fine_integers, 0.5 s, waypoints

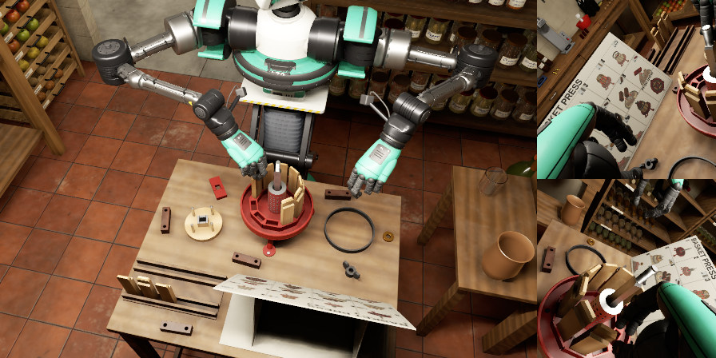R 397 -10 221, 2 3 -100, 38 93 4, 12, tips 15 34 125, 23 60 125, 6 61 124, -10 43 56, -22 42 51. L 423 271 275, 1 0 -100, -85 52 -1, 25, tips 15 -27 125, 24 -67 126, 6 -67 126, -10 -40 66, -22 -39 60. Base. Camera 1075 179 1146, -58 -12 -81, -21 98 0
39661,-1013,22085,6016,30668,511,1194,1492,3359,12452,2326,6047,12528,603,6058,12432,-1000,4321,5575,-2183,4175,5094,42344,27135,27521,-15341,27357,-86,2543,1492,-2660,12468,2392,-6671,12571,649,-6733,12566,-962,-4034,6596,-2150,-3871,5992,0,0,0

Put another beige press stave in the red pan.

54614,-10722,20606,14241,27824,173,2481,1497,2676,12450,2332,6656,12529,603,6710,12483,-988,4111,6528,-2169,3991,5799,42373,27102,27511,-15342,27357,-81,2552,1491,-2671,12468,2388,-6595,12565,647,-6740,12563,-965,-4048,6593,-2133,-3864,5992,19,-4,0
